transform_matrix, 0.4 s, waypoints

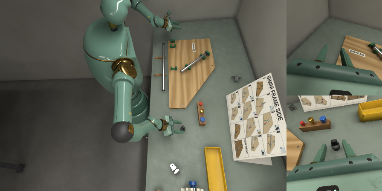R 298 -471 33, 81 -10 -57, -12 -99 0, 50. L 536 321 131, 89 5 -45, -1 -99 -13, 41. Base. Camera 133 -798 1026, -1 53 -85, 97 -20 -14
right matrix: 0.568 -0.118 0.814 0.298 -0.069 -0.993 -0.096 -0.471 0.820 -0.002 -0.572 0.033; gripper: 0.050
left matrix: 0.454 -0.011 0.891 0.536 -0.119 -0.992 0.048 0.321 0.883 -0.128 -0.451 0.131; gripper: 0.041
base: 0.000 0.000 0.000

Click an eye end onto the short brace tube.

right matrix: 0.569 -0.119 0.814 0.308 -0.068 -0.993 -0.098 -0.472 0.820 0.000 -0.573 0.005
left matrix: 0.453 -0.011 0.891 0.536 -0.119 -0.992 0.048 0.321 0.884 -0.128 -0.451 0.131
